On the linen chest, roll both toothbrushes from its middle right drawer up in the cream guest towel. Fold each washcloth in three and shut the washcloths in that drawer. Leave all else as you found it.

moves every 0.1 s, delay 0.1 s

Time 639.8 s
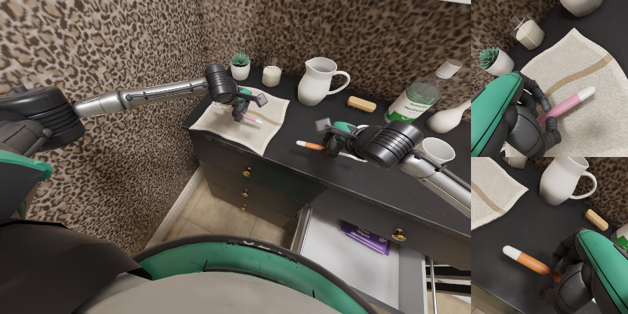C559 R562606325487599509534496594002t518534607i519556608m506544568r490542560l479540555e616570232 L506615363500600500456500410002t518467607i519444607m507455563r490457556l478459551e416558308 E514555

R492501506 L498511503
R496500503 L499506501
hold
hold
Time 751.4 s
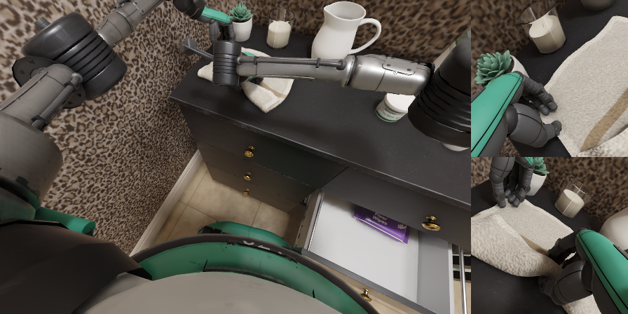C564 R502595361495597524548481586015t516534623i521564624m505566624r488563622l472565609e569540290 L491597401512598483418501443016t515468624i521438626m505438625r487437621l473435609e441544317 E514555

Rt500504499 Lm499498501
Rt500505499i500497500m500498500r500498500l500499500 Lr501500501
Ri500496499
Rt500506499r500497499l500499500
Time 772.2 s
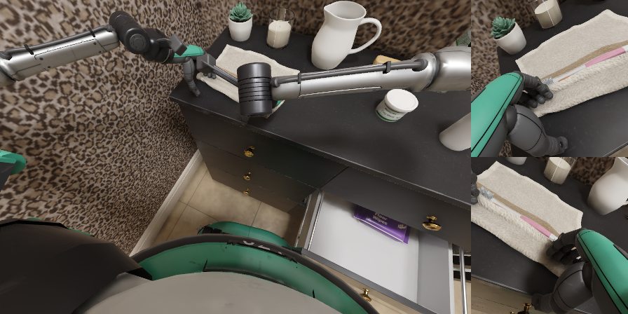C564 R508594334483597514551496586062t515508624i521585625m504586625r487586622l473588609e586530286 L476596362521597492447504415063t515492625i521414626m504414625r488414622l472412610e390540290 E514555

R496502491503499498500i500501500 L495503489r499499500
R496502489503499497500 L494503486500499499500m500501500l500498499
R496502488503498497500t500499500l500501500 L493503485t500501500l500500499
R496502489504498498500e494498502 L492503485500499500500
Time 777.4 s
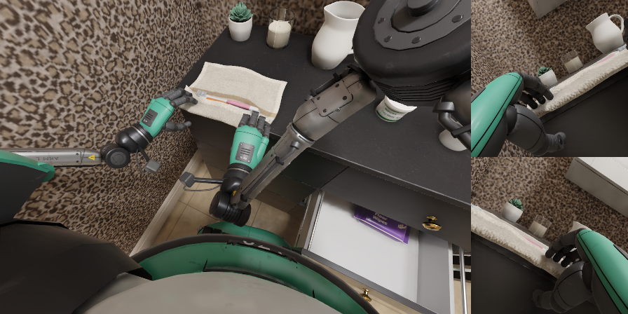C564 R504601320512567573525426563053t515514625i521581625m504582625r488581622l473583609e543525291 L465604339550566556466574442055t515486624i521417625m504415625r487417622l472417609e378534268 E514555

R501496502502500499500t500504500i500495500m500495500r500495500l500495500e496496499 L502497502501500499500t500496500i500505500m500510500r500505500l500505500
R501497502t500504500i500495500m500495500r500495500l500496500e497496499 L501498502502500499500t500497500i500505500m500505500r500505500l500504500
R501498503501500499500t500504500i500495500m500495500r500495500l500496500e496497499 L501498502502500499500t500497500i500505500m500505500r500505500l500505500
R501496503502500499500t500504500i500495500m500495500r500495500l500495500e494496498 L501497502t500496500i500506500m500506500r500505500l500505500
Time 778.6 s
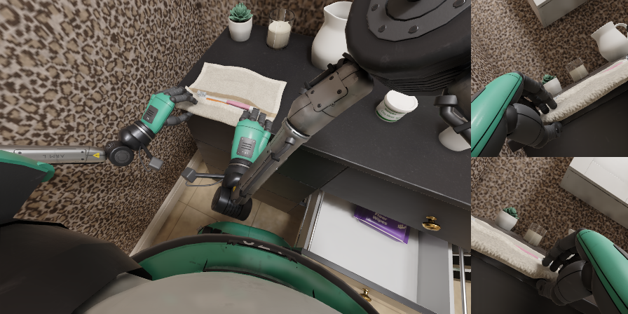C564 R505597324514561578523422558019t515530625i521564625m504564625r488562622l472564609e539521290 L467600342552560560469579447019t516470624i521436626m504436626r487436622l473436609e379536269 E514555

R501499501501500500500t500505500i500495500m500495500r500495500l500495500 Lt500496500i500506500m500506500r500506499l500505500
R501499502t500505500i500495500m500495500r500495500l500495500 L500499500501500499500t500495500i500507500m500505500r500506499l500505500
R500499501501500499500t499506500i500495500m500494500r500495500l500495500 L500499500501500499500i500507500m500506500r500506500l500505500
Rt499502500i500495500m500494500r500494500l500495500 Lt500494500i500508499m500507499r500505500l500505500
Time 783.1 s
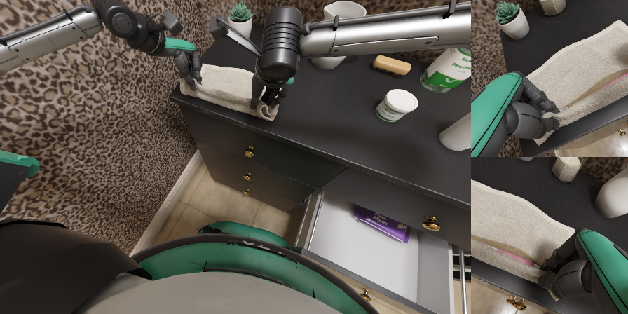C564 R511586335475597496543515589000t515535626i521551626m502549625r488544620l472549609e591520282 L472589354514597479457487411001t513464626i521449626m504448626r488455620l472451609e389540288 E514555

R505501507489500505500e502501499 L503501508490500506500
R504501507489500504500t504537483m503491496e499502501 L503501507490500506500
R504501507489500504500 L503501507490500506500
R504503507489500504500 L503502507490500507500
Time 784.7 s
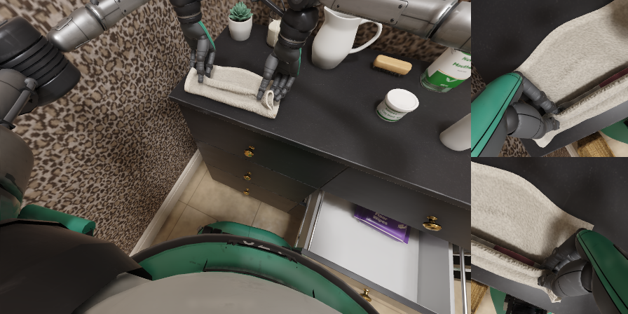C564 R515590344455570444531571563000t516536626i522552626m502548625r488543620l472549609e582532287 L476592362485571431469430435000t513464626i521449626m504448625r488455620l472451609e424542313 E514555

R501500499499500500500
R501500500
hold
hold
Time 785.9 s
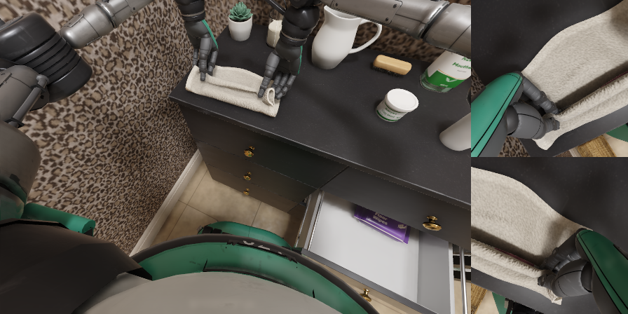C564 R516591346455569443530572563000t516536626i522552626m502548625r488544620l472549609e580533287 L478593365484571431469430436001t513464626i522449626m504448625r488455620l472450609e427542315 E514555

R503500505509500496500t499507498i498500499m501503499r499506501l500504500e506491498 L502500505509499495500t502495498i499498500m501499500r500494501l500496500
R503500504510500495500t499501498i498505499m501507500r500508501l500505500 L502499504510499494500t503500498i500491500m501495500r500492501l500494500
R502499503511501495500t498502498i499500498m501503500r500502500 L501499503510500494500t502498498i500498498m500498499r500498500
R502500502511501496500t498496498i499505497m501509499r500508500l499508500 L501500503510500494500t502504498i499492497m500492499r500492500l501493500
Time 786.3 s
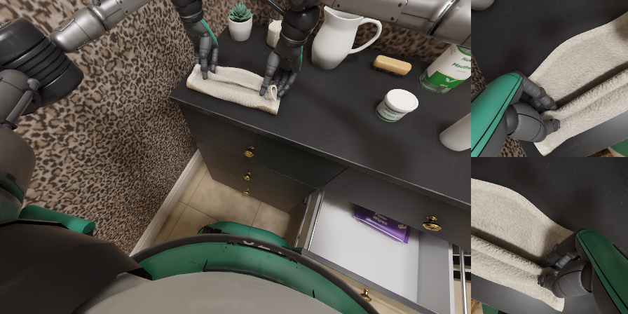C564 R517591349458577452534562571005t516537625i521557626m504555625r487554622l472556609e583530287 L479593367489579439465440428006t514464625i521443627m504444626r487445622l472443609e423543313 E514555

R501500502511500496500t498498499i499502498m501505500r500503500l500504500 L501500503510499494500t501502499i499497498m500497500r500497500l500497500
R501500501510500496500t499492499i499508498m501510499r500507500l500507500 L501499502510499494500t500508500i500492499m500494501r500493500l500493500
R500499501510500496500t499492500i500505501m500504500r500505500l501505500 L501499502510499494500t499507501i500496501m500496500r500494500l500493500
R501499502511501496500t500491500i501506501m499505500r500507500l501508500 L501499502510500494500t499507501i501496501m500495500r500493500l500493500
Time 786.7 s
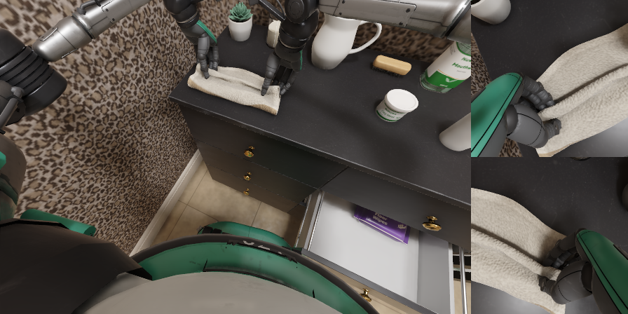C564 R518592350463586465538548579015t514533623i520562624m505564625r487561622l472563609e586528285 L480594369497587451461454420016t516467623i520436624m504438625r487438622l472437609e415544310 E514555

R502500502511501496500t501494501i501504502m499503501r500506500l501507500 L501500502510500494500t499504501m500496500r500495500l500495500
R502500503510500496500t501497501r500505500 L501500503510499494500t500503500i500498500m500496500r500497500l500497500
R502500504510500495500t501497501i500503501m500503501r500504500l500503500 L502500504510499494500t500503500i500498501m500497500r500498500l500497500
R502500504511500495500i500502500m500502500 L502500504510500494500t500503500i500497501m500497500r500498500l500497500
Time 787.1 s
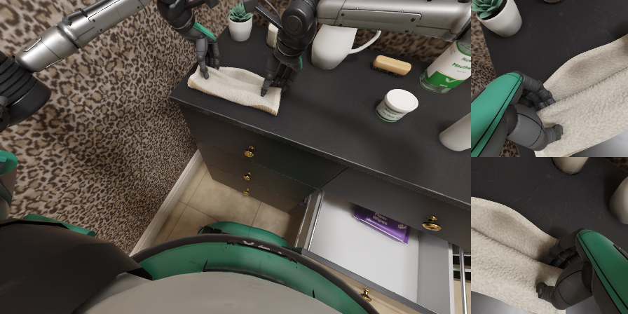C564 R519592352468592479541533585030t515524624i521569625m504569625r487569622l473572609e589526284 L480594371505593464458469414028t515475624i521432625m504432625r487431622l472429609e409546306 E514555

R502500503511500496500t500498500i500502500m500502500r500502500l500502500e503493498 L501500503509500495500t500504500i500497500m500497500r500497500l500497500
R501499501509500497500t500497500i500502500m500502500r500502500l500502500 L501499502508500495500t500504500r500497500
R500497500506500498500t500498500i500502500m500502500r500502500l500503500 L500497500506500496500t500504500i500498500m500498500l500498500
R499494499505500498500t500498500i500503500m500503500r500503500l500503500 L500494499505500497500t500504500i500497500m500498500r500497500l500497500
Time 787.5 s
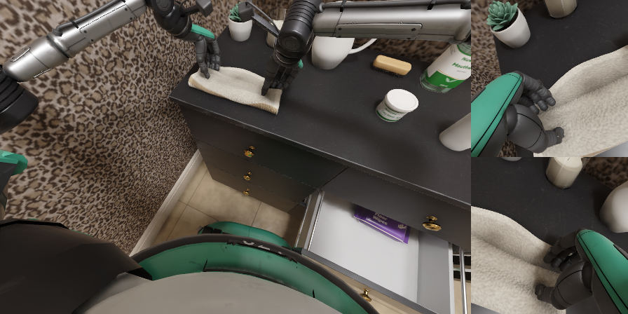C564 R520592354474596493543518589035t515522624i521571626m504572625r487572622l473574609e590523283 L481594373512596477457484411036t515479624i521429625m504428625r487428622l472426609e405547302 E514555

R500492499504500498500t500498500 L499492499504500498500t500504500i500497500m500497500r500497500l500497500
R500491498504500498500t500498500i500502500m500502500r500502500l500502500 L499491498504500498500t500501500
R500490499503500499500t500498500i500502500m500502500r500502500l500502500 L499491498503500498500i500498500m500498500r500498500l500498500e493494496
R499492499502500499500 L499492498502500498500
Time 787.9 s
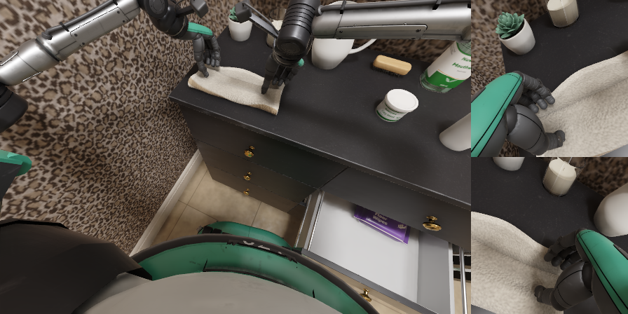C564 R520589354476597500543511590040t515519624i521574626m504575626r487575622l473577609e590522283 L481591373516597483456491410043t515483624i521425625m504425625r487425622l472423609e401546300 E514555

R499494499502500499500 L499493499
Rt500499500 L500496499501500500500
hold
L500500500
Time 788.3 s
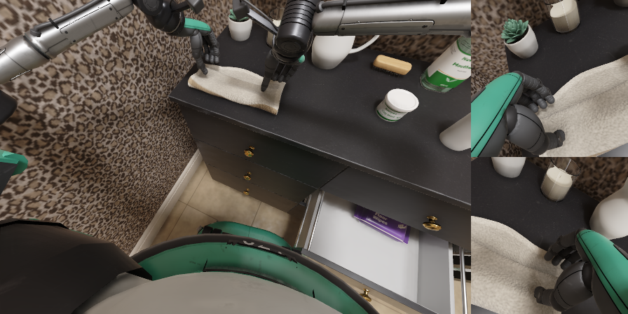C564 R520587353477597503543508590043t515518624i521576626m504576626r487576622l473578609e590520282 L481588372517597485456494410043t515482624i521424625m504424625r487424622l472422609e400544299 E514555

hold
R500499499t500499500i500501500m500501500r500501500l500502500 Lt500501500i500498500m500498500r500499500l500499500
R499498497 L500500497500500499500
R497497495501500501500t500498500i500502500m500502500r500502500l500502500 L500499494t500503500i500498500m500497500r500497500l500497500
R494496493503500501500t500496500i500504500m500503500r500504500l500503500 L500499490501501498500t500504500i500497500m500497500r500496500l500496500
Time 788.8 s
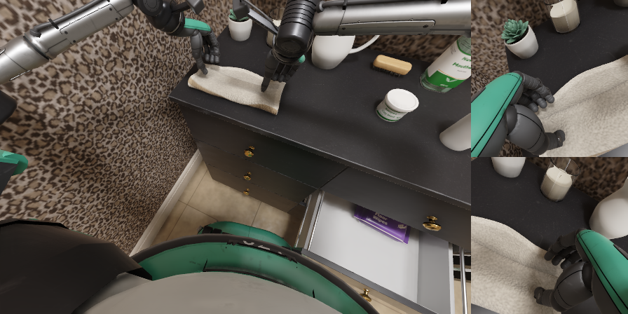C564 R520586353477597502543508590044t515517624i521576626m504577626r487577622l473580610e591520282 L481588372518597485456494410045t515483624i521423625m504423625r487423622l472421609e400544299 E514555

R492496490504499501500t500498500i500502500m500502500r500502500l500502500 L499499487501501497500t500503500m500498500r500497500l500497500
R490497488504499500500t500494500i500506500m500506500r500506500l500505500 L498500485501501497500t500506500i500494500m500495500r500494500l501496500
R489499487504499500500t500498500i500502500m500502500r500502500l500502500e499496500 L498500485502501497500t500502500i500498500m500498500r500498500l500498500
R488502487506498499500t500494500i500506500m500506500r500506500l500505500 L498503484504502496500t500505500i500495500m500495500r500495500l501498500
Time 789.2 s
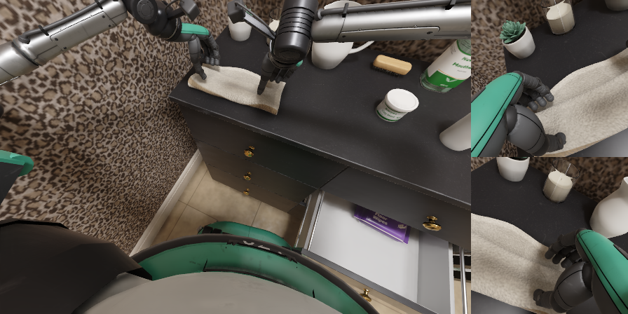C564 R517585350476597507543504590051t515514624i521580626m504580626r487581622l472583610e591520282 L481588367521597486455497411053t515487624i521419625m504419625r487418622l472417610e396544295 E514555

R489506487508498498500t500498500i500502500m500502500r500502500l500501500 L498507484506501496500t500502500i500498500m500498500r500499500l500498500
R490511489508499497500t501495500i500504500m500504500r500504500l500503500 L498510486508501496500t500504500i500496500m500496500r500496500l500496500
R493514491508500496500t501498500i500501500m500501500r500501500 L498513490508501496500t500502500i500499500m500499500r500499500
R496514494506499497500 L498514494506501496500m500499500l500499500
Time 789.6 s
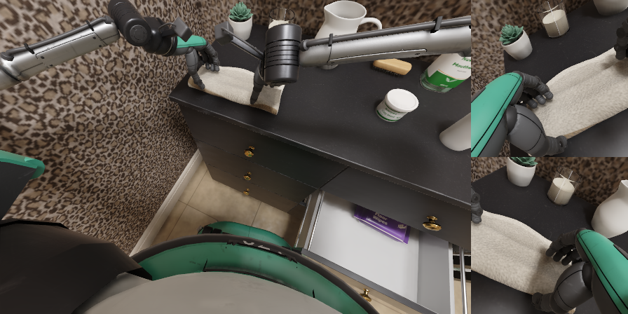C564 R512587345478596517541493591060t515509624i521585626m504585626r487585622l472587610e590520283 L480591361526596494454507412061t515491624i521415625m504415625r487415622l472413609e390543289 E514555

R498513497505499498500 L499513497504501497500l500499500
R499511499503500498500l500499500e495503503 L500510498
R500508499502500499500e495501502 L500507499502500499500t500499500
Rl500500499 L500504499
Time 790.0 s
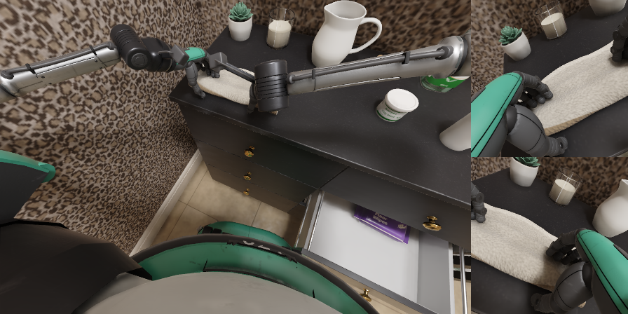C564 R511593344482595524540485591063t515508624i521586626m504586626r487586622l472588610e587523284 L480596360530595500453515413063t515492624i521414625m504414625r487414622l472411609e388543285 E514555

hold
L500505500m500501500r501501500
R500501501r501499500 Lt501500500
R500501501l500500501
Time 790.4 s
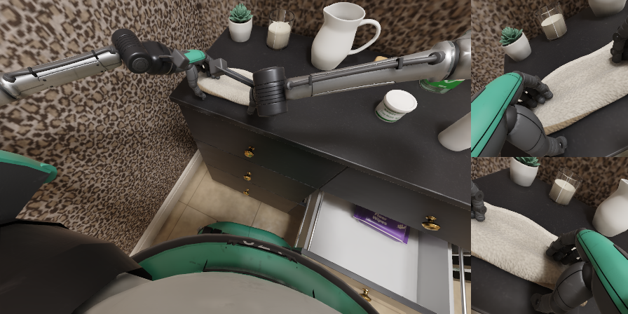C564 R511594344482595525540484590063t515508624i521586626m504586626r487586622l472588609e587523285 L480596360530595502453516413062t514491624i521414625m504414625r487414622l472411609e388543285 E514555

Rm500500499 Lt501500501
R500501501500500500500t500502500m500499500r500496500l500495500 L501504501t500497501i500502500r500505500l500504500
Rt500507500i500498500m500498500r500495500l500494500 Lt500493500i500504500m500502500r500506500l500507500
R501501502501500499500t500513500i500495500m500497500 L501505502501500499500t501487499i500507500m500503499
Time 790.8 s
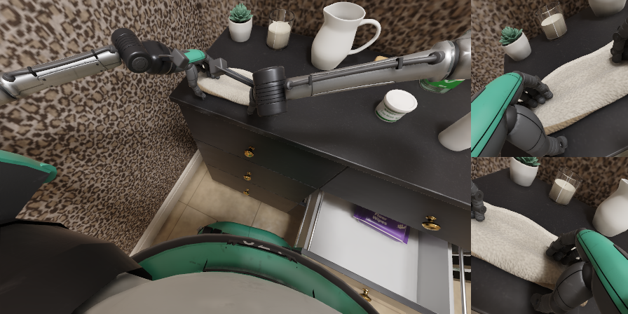C564 R511594344482595525540484590063t515508624i521586626m504585625r488585622l472587610e587523285 L480596360530595501453516413062t515491624i521415625m504415625r488415622l473412610e388543286 E514555

Rt501519498i500490499m500494499r500496500l500498500 L501505502502500499500t502479498i499509500m500505500
R501500502501500499500t501516498i500490499m500493499r500495500l500496500 L501504502502500499500t501482498i499509500m500506500r499504500l500502499
R501500502502500500500t500512498i500491499m500492500r499492500l500493500 Lt500488498i500508499m500507499r499506500l500505500
R501500501502500500500t499503500m500494500r499491500l500492500 L500502501501500499500t499496499m500506499r500508500l500507500
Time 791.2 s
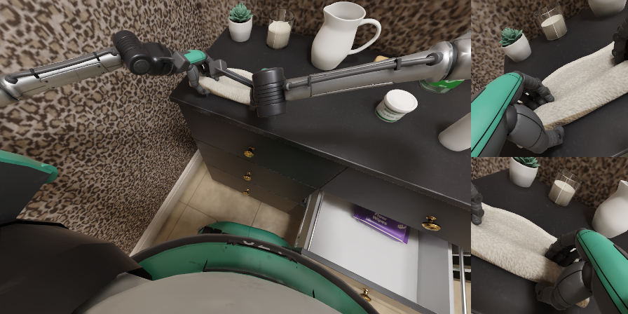C564 R511594344483595526539482590037t516526623i521577625m504580624r488580622l472581609e587523285 L480597360531595503453518414039t516475623i521423625m504419625r488420622l473419609e388544285 E514555

R500501501501500499500t499499500i500497500m500495500r500492500l500493500 L500502501501500499500t499499500i500504499m500505500l500506500
R500501501501500499500t499497501m500496500r500494500l500495500 L500502502501500499500t499500501i500503500r500506500l500505500
R500501501502500499500r500495500l500497500 L500502502501500499500
R501501501t500502500i500497500m500497500l500498500 L500503501502500499500t500494499i500505500m500504500r500504500l500502500
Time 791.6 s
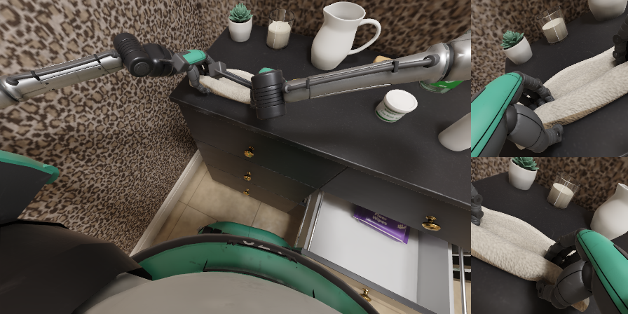C564 R512594345484595529539480590032t516527623i521573625m504574625r487572622l472572609e586523285 L481597361533594505453521414034t516475623i521427625m504425625r488427622l473427609e388544285 E514555

R500501501502499499500l500498500 L500503501t500491498i500506499r500504500l500502500
R500501501502499499500t500507499i500495500m500497500r500497499 L500503501502500499500t501486496i500509498m500506499r500504500l500502500
R500501501502500499500t500510498i500495499m500496499l500498500 L500502502502500499500i500508499r500504500l500502500
R501501501503500499500t500515496i500492498m500494499r500497500 L500502502502500499500t501484496i499510498m500506499l500502500
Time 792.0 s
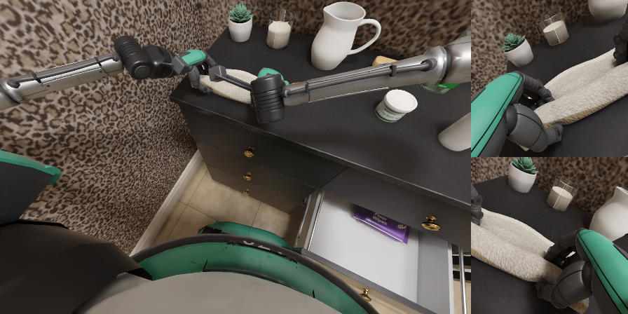C564 R512594346485594531538476589029t516527624i521571625m504571625r487569622l472570609e586524285 L481597362534594508453524415030t516473623i521429625m504427625r488429622l472429609e387544285 E514555

R501501501503500499500t500515496i500491498m500494499r500497500l500498500 L500503501502500499500t501483496r500503499
R501502501503499499500t500515495i499491498m500494499r500497500 L500503501503500498500i499511498m500506499r500503499
R500502501503499499500t500511497i499492499m500494499r500496500l500497500 L500503501503500498500t500487496i500508498m500506499r500504500l500503500
R500502501504499498500 L500503501503500498500i500508499m500506499r500505500
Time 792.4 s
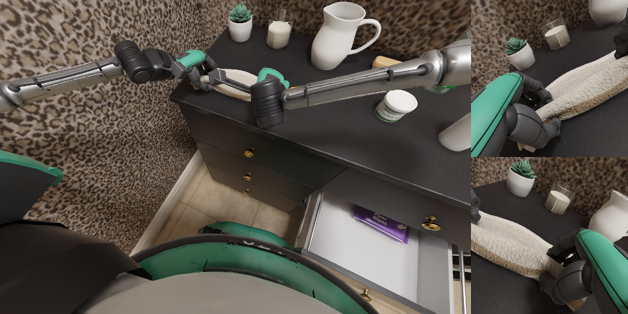C564 R512594346487592536538472588014t517538621i521566624m504568625r487567622l472568609e586524285 L481597362536592512454529416017t517464622i520434624m504430625r488431622l472431609e387544284 E514555

R500502501504500498500i500492498m500494499r500497500l501497500 L500504502503500498500t500489496i500508498r500505500l500503500
R500502501504500498500t500509497i500491498m500494499r500496499l501497500 L500504502503500498500i500508498m500506498l500502500
Rt500508498i500492498 Lt500488496i500508498m500506499r500504499l500502500
Rt499506499i500494499m500496499r500496499l500498500 Lr500504499
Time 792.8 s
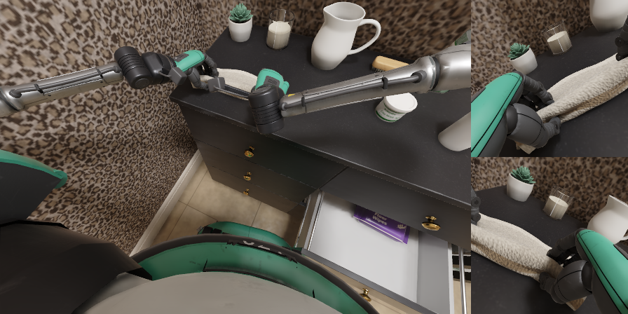C564 R512594347489591541536465586010t517539621i521564624m504565625r487564622l473564609e585525286 L481596363539590517454535418015t517464622i521436624m504433625r487434622l472434609e386545283 E514555

Rt499505499l500498500 Lr500505499
Rt500511496i500491498m500494498r501496500l500498500 L500504501t500487496i500508498m501506499l500501500
Rt500513495i500490497r501496500l500498500 Lt500486496
Rm501493498 Lr501505498l500502500
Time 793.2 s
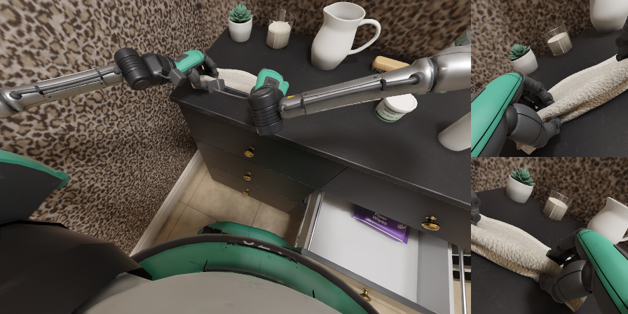C564 R512594347489590542536465586010t517538622i521563625m504564625r487563622l472562610e585525286 L481596363540590517454536419014t517464622i521437624m504433625r487434622l472436609e386545283 E514555

Rr500496499 Lt500487496m500506498
Rl500499500 Li499508498
Ri499491497 Lr500503499
Lt500488496
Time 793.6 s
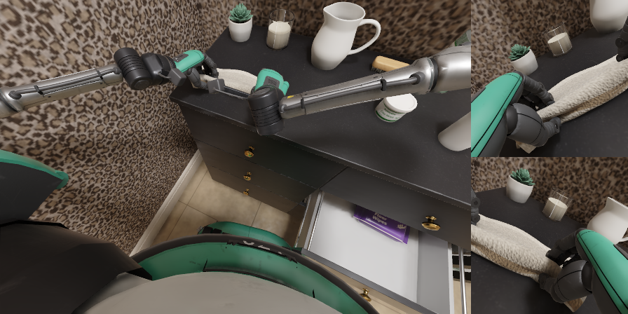C564 R513593347489590542536465586009t517538622i521562625m504563625r487562623l472561610e585525286 L481596363540590517454536419013t517464623i521438624m504434625r487435622l472438609e386545283 E514555

Rt500514495 Lt500489496i500507498l500501500
Lt499490497i500506498m500505499
Rl500499499 Lt499491497
Rr500496499 Lt499492498
